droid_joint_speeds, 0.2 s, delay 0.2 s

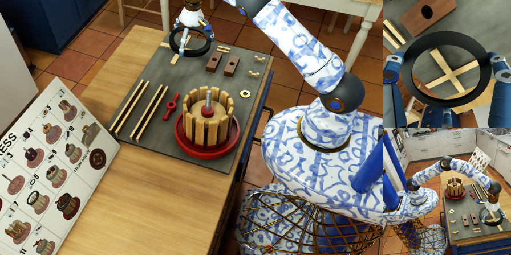R joints 12 55 -32 66 31 63 -75, 602 -278 75, 8 0 -100, 86 50 7, 142, tips 0 -89 142, 75 43 143, -72 42 144. Torso joints 595. Base. Camera 205 748 938, 22 -58 -79, -94 -35 0

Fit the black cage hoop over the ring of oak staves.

[-0.42, -0.41, -0.23, 0.52, -0.02, 0.00, 0.06, 0.00, 0.000, 0.000, 0.000, 0.007, -0.010, 0.000, -0.005, -0.001, 0.000, -0.002, 0.000, 0.000, 0.00]
